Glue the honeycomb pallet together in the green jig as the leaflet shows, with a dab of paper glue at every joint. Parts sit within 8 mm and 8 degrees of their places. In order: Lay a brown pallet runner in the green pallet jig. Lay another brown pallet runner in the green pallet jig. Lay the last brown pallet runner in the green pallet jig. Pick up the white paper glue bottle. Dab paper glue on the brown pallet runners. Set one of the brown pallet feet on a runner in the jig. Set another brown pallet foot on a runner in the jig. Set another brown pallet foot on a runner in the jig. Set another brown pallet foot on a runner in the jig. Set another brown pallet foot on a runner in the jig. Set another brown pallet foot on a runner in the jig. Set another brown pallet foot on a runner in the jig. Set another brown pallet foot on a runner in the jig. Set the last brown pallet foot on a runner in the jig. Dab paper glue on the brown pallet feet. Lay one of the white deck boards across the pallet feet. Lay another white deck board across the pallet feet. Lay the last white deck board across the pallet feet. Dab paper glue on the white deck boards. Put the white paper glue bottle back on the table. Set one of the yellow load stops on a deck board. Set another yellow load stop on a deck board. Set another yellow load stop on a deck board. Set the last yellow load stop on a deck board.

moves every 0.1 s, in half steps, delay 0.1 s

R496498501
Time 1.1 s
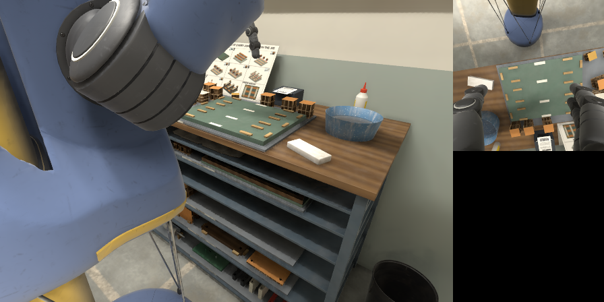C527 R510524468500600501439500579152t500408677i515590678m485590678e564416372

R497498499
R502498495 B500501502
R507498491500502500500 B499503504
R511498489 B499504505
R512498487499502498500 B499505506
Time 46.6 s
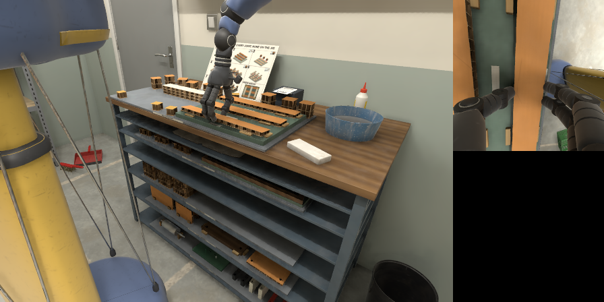C527 R495585481491599490438486423050t500464676i515536678m485536678e570446424

R503504501504500494500
R500506500510500492500t500515496i500484496m500484496
R499506496513500490500
R498506494513500489500
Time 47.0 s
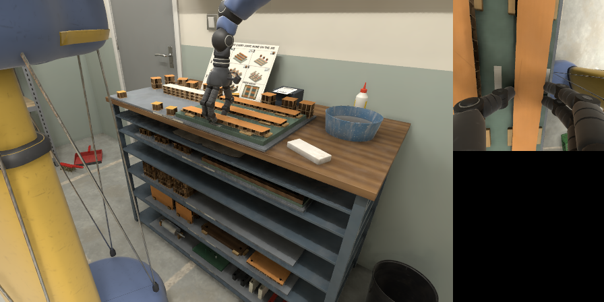C527 R495586481495600494437492423050t500463676i515536677m485536678e570446425

R498506494510500492500t500517497
Rt500519496i500484497m500484497
R499506498t500520495m500484496
R499506498
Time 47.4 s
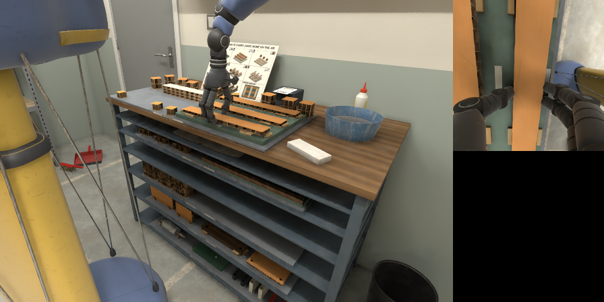C527 R495586481499600500437499423050t500463676i515535677m485535677e571447423

Rt500519495
R499506498501500497500m500485497
hold
hold
R498498501497498503500
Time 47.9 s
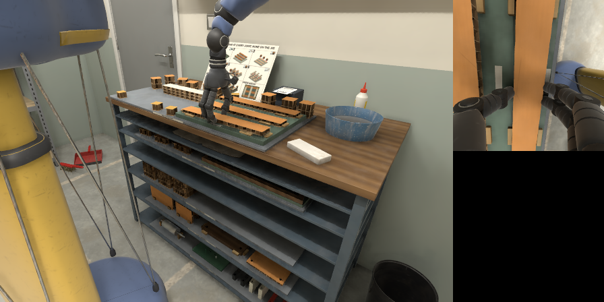C527 R495586481500600500437500423050t500463676i515535677m485535677e570447424

R496492501493498509500
R497492503492498512500
R497494503492498512500
R497498503
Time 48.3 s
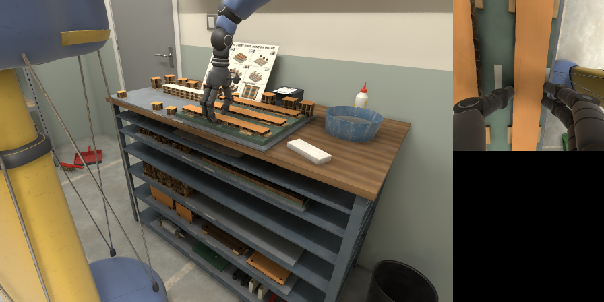C527 R495585482494600495438492422050t500463676i515535677m485535677e571446423

R499500503500500504500t500518496i500485497
R498500501503500501500
R498502501504500499500
R497504497508500493500t500517496m500485497
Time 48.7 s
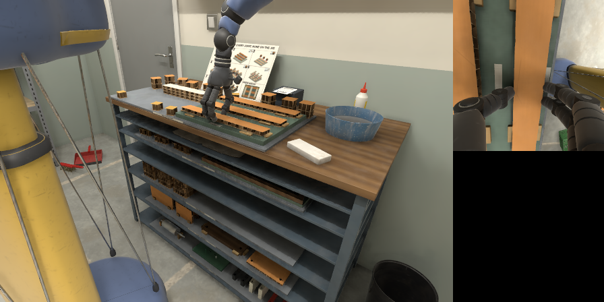C527 R495585482491599495438490422050t500463676i515536677m485535677e571446422

R494506496513500490500i500485497
R496506495510500492500i500486497m500486497
R496504495507500495500t500516497
hold
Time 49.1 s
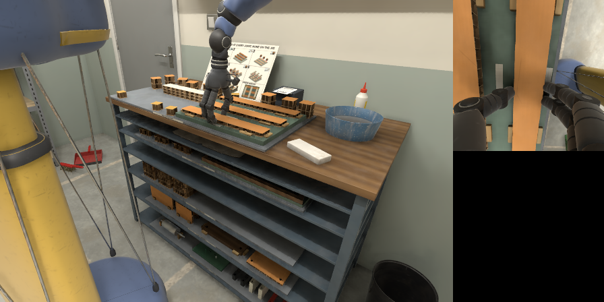C527 R495586482497600501438499422050t500463676i515536677m485536678e571447421

hold
Rt500515497i500488498m500487497
hold
R497498499
hold
R497498499
hold
Rt500512497i500489498m500489497
Rt500505499i500496499m500496499
R497500499t500499500i500501500m500501500
Rt500498500i500502500m500502500
Rt500497500i500503500m500503500
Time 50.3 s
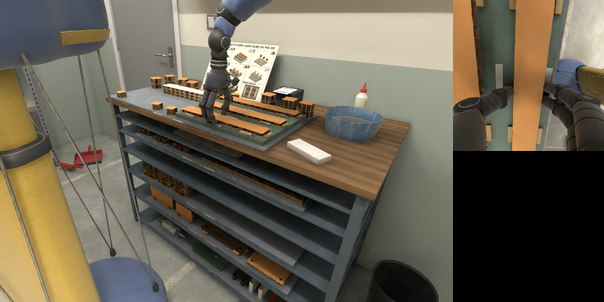C527 R495586482497600502438500422054t500461676i515537677m485537678e571448420

Rt500496500i500504500m500504500
Rt500493500i500507500m500506500
Rt500493500i500508501
Rt500494500i500508501
Rt500496500i500507501
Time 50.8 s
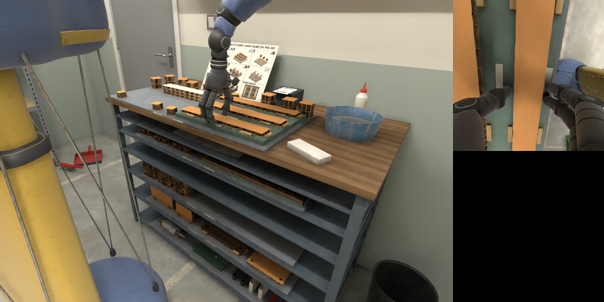C527 R495586482497600502438500422064t500456676i515542677m485542678e571448420

Rt500499500
R497484497t500501500i500506501
R499464498500502500500t500502500i500501501m500498500
R529446508507520495500t500505500i500496500m500497500
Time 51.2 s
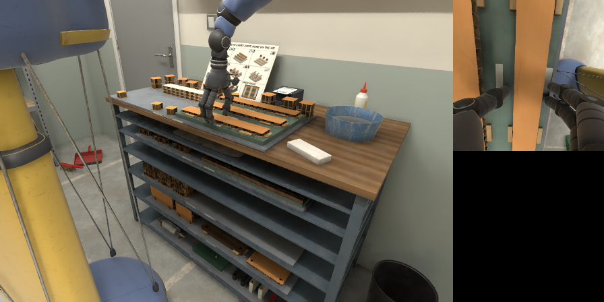C527 R495585482497600502438500422070t500453676i515547678m485543678e571447420

R568440520515542490500
R598448530523560487500i500495499
R612462533525568486500t500503500m500497500
R619472539526572485500t500501500i500498500m500499500
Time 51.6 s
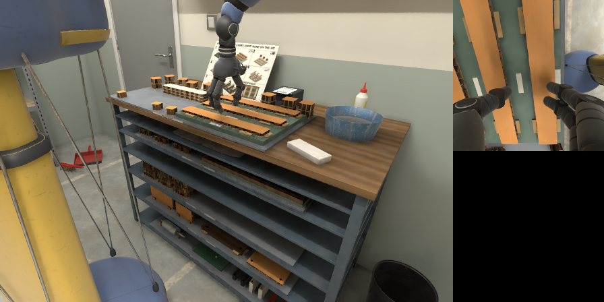C527 R507575486504599511420510441063t500457676i515543678m485541678e571444404

R618476541528574483500t500503500i500498500m500498500
R620476541528574483500t500500501m500501500
R618476541528574483500t500499500e501492491
R617476540528574483500t500499500
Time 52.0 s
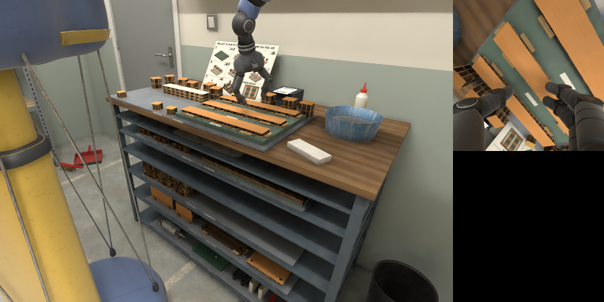C527 R533569494523595523404525492059t500459677i515541678m485539678e570443393

R618474541527574481500
R619476539525574481500
R618476543525574481500
R621476544525574481500
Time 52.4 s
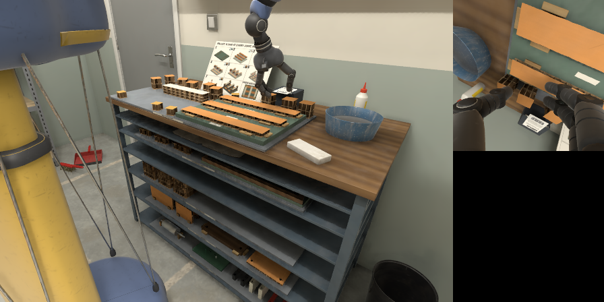C527 R559565502545587522417532546060t500458677i515540678m485540678e571442399

R619476545525574481500e502498596
R619474545527574481500e498494604
R618474543527574481500e494496608
R618476543525574481500e490496616
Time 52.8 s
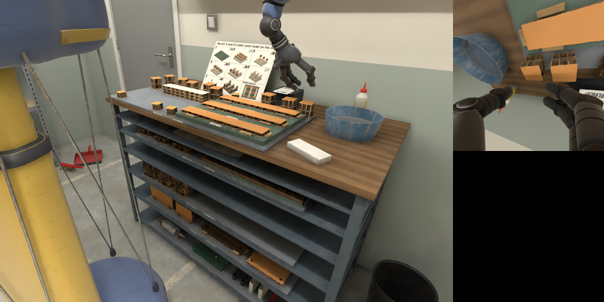C527 R585560511562578509456525586060t500458677i515540678m485540678e571441417

R619474545525576481500e483490630
R619476545525574481500e475486633
R615478545524570484500
R587492530516550487500
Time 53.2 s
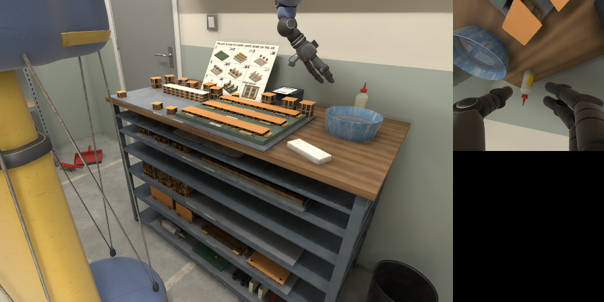C527 R611556520570571487509510599060t500458677i515540678m485540678e568438440

R551512510508526493500e482506563
R523514497
R507504497503502497500
hold
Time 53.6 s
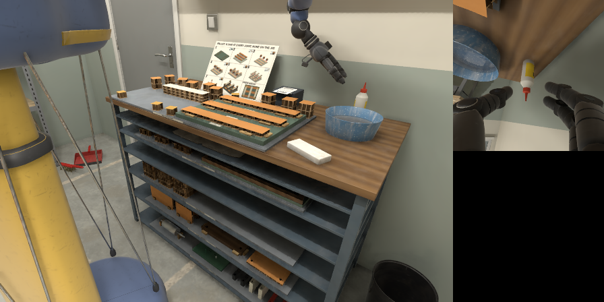C527 R624557524569569476533501594060t500458677i515540678m485540678e565438453

hold
R496498501
hold
R497498499
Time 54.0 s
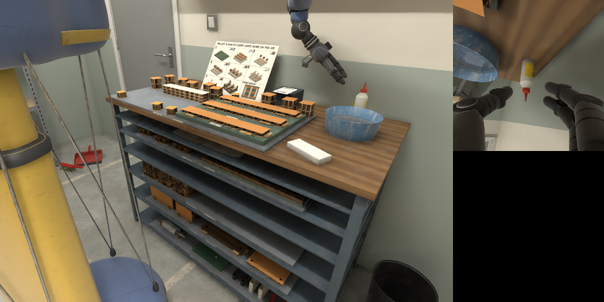C527 R624558524569568476533500594060t500458677i515540678m485540678e565439453

R508506493
R520518486
R537538479
R551554471
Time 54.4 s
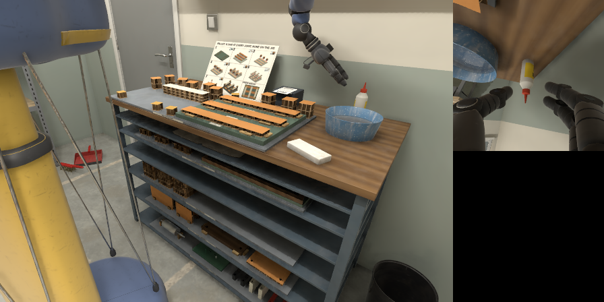C527 R627560523569568476533500594060t500458677i515540678m485540678e565440453

R555558471500498500500
R552552473e497530503
R548546479e496526510
R544542480e496534506
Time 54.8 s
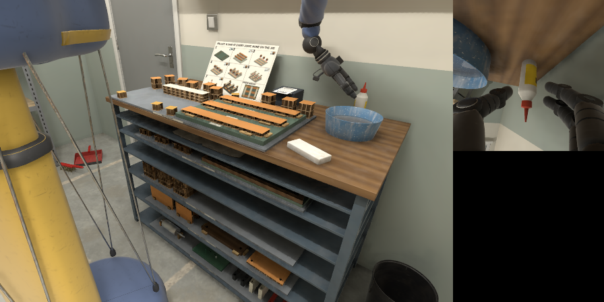C527 R638572517569568475533501594060t500458677i515540678m485540678e565446452

R535532486e498544494
R527522487e498538494
R513512490
hold
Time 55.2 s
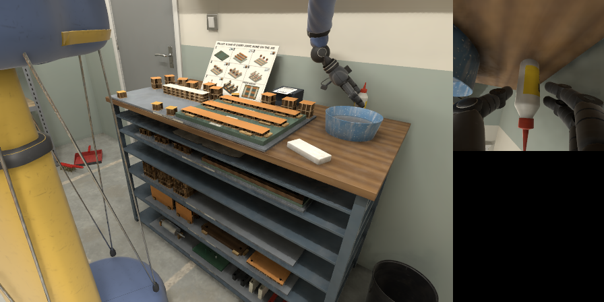C527 R647580514569568475533501594060t500458677i515540678m485540678e564452451

hold
R496494500t500502500i500498500m500498500
Rt500505500i500495500m500495500
hold
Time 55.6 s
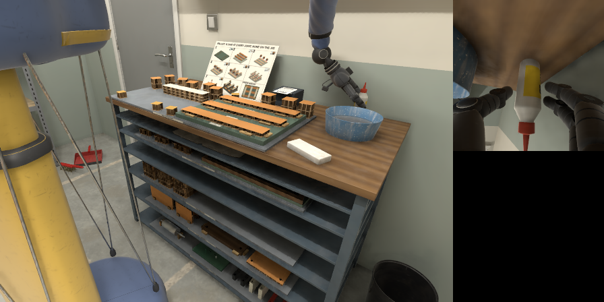C527 R647581514569568476533500595060t500458677i515540678m485540678e565452451

Rt500505500i500496500m500495500
Rt500505500i500496500m500495500
Rt500505500i500496500m500495500
Rt500505500i500496500m500495500
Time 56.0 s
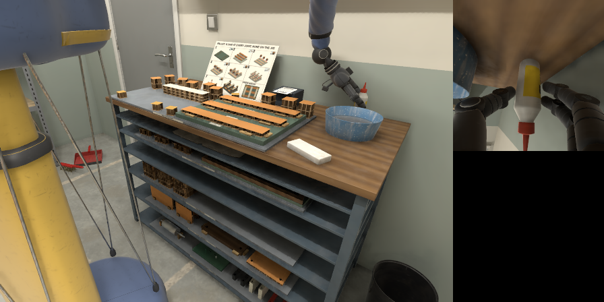C527 R647581514569568476532500595048t500464677i515535678m485534678e565452451

Rt500501500i500496500m500496500
Rt500499500i500496500m500496500
Ri500501500m500496500
Rm500496500
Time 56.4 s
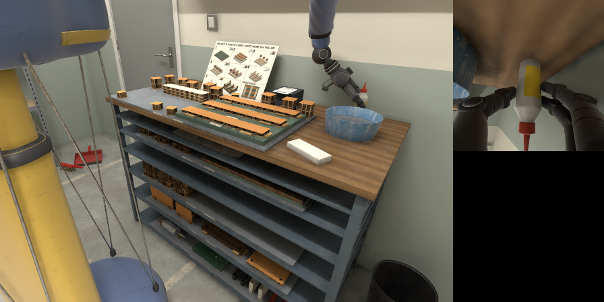C527 R647581514569568476532500595042t500466677i515532678m485529678e565452451

Rm500496500
R497498497t500503499i500498500m500499500
Rt500510498i500493499m500495499
R497496499t500516496i500488498m500490497
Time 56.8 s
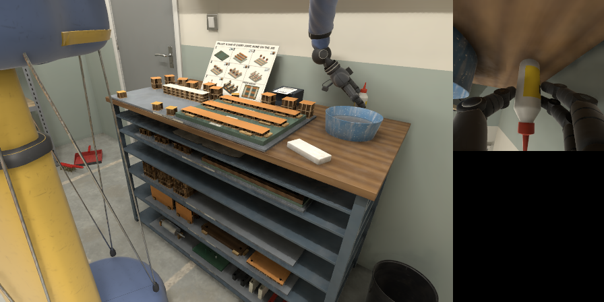C527 R647581514569568476532500595041t500466676i515532678m485527678e565452451

Rt500517495i500487497m500488496
Rt500513497i500489498m500489497
Rt500511497i500490498m500490497
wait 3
R497494497
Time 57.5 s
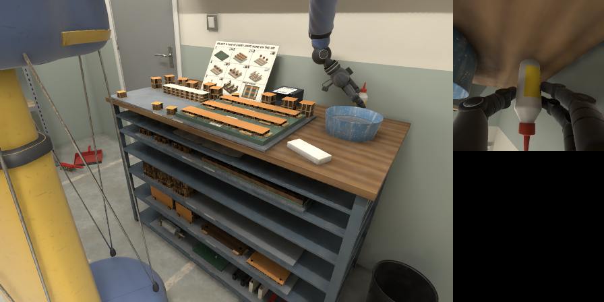C527 R647581514569568476532500595037t500469676i515531678m485526678e565452451

hold
hold
R495474498
R493448499
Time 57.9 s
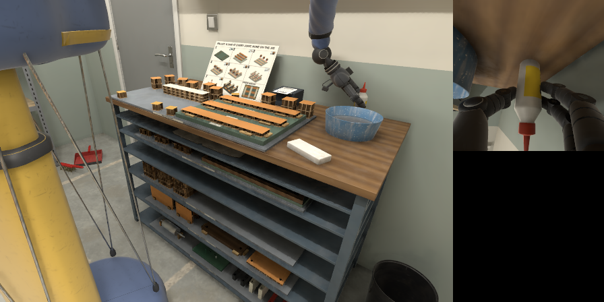C527 R647581514569568476532500595037t500469676i515531678m485526678e565452451

R483414500500498500500t500512497i500489497
R467392504500492500500t500513496m500489497
R435398511500484500500t500515496i500487497m500488497e517450450
R407418515500476500500t500516495i500486496m500487496
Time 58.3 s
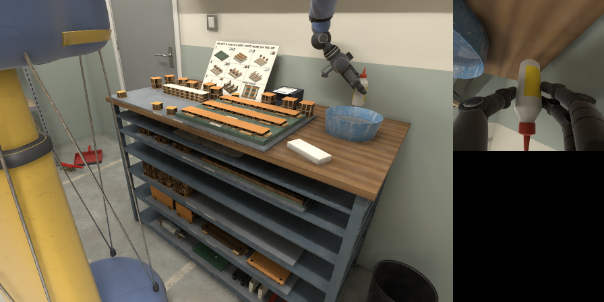C527 R644566515570568478530500595037t500469676i515531678m485526678e567445443

R383450521499470498500
R373476522497468499500
R368496525498466501500e504496479
R368502525498466501500e502496488
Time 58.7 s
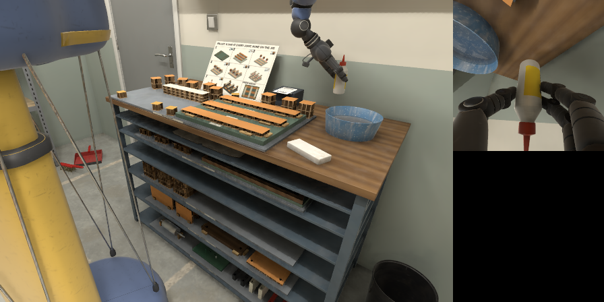C527 R619555520573568495507500600036t500469676i515530678m485525678e570439431

R369502522500466500500e500498489
R367502523500466500500e504504494
R367502523500466500500e501508497
R367504523499466503500e501504504
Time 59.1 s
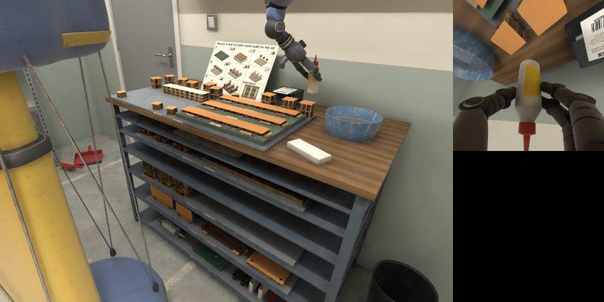C527 R593555525572568513482500598036t500469676i515530678m485525678e570438429

R367506523499464503500e501506502
R369504522500464500500e499506507
R370502524500466500500e499508513
R368504525501466502500e498508516
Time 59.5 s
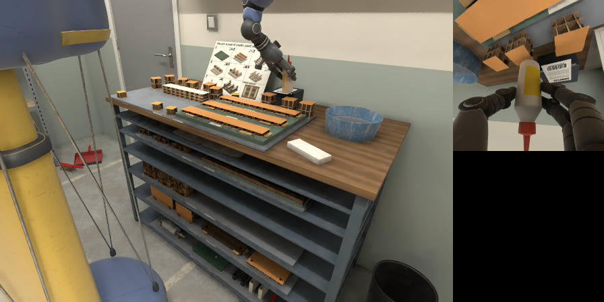C527 R566557530567568530458500591036t500469676i515530678m485525678e570438432

R370504524501464502500e496504512
R369504522500464500500e498512516
R368498525501464502500e496506517
R366502525501464502500e497508519
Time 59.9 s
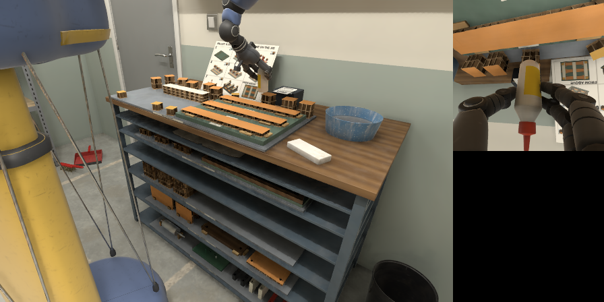C527 R540558536558568546437501578036t500469676i515530678m485525678e569440438

R365502524501464502500e494510517
R367500523500464500500e496508521
R365502524500464500500e494508524
R368500525501464502500e494504522
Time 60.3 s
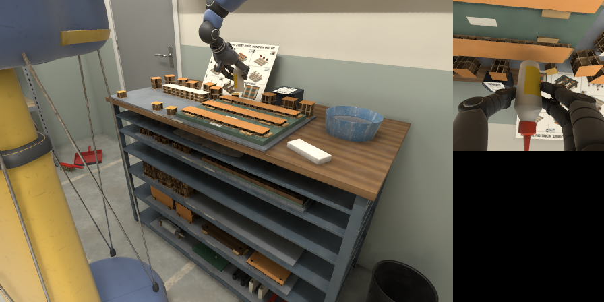C527 R514560541545568558420501560036t500469676i515530678m485525677e566442447

R366500525501462502500e491500525
R366500525501462502500e488504530
R367496527501464502500e485504543
R367498527501464502500e480504553
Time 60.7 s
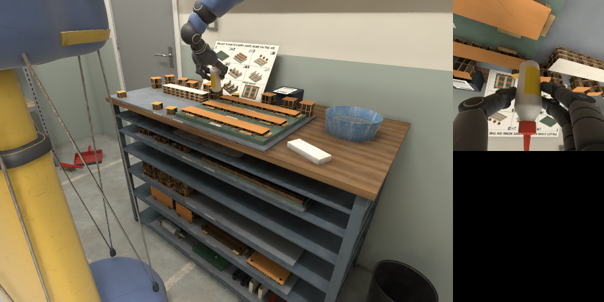C527 R487561546529568567408501539036t500469676i515530678m485524677e563443457

R369498528501462502500e476504553
R368500527501462502500e474508558
R369500528501462502500e471510563
R369500528501464502500e465514568
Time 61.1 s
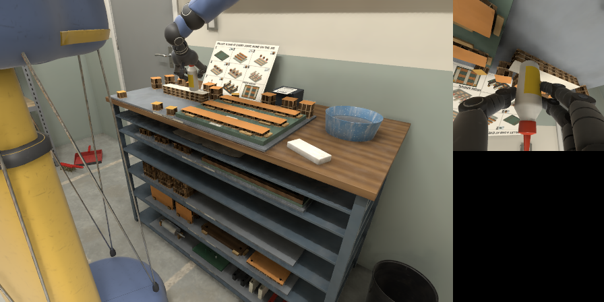C527 R461562552512568572401501515036t500469676i515530678m485524677e557445472

R369500528501464502500e460510572
R372500525501464502500e455508570
R370504526501462502500e452510569
R373510527501462502500e449512568
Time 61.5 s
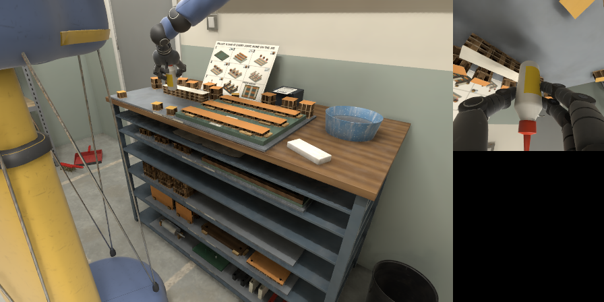C527 R434562558493568573401501490036t500469676i515530678m485524677e547447489

R377524525500464500500e445524567
R389536523500468500500e448536557
R422542516501478502500e472556522
R461538509501488502500e499566487
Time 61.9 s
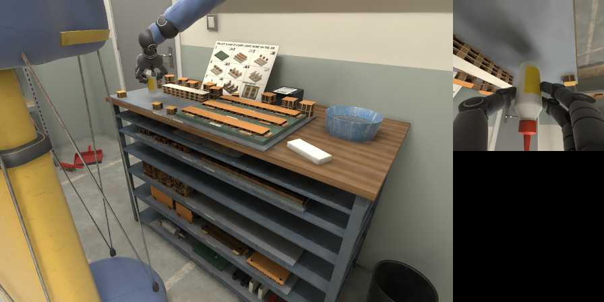C527 R410569563477568569405501467036t500469676i515530678m485524677e534452504

R487524501i500485495m500490497e511546478
Re507520486
hold
R496500500
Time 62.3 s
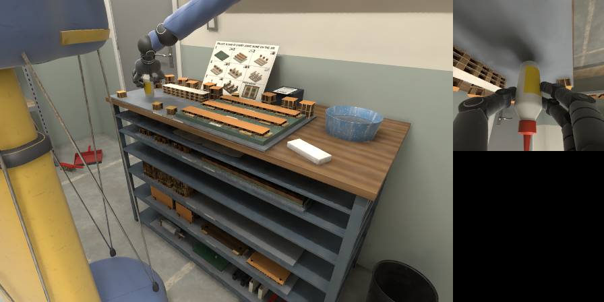C527 R407573563474568569407500465035t500469676i515530678m485524677e534461503

hold
hold
hold
R499500498
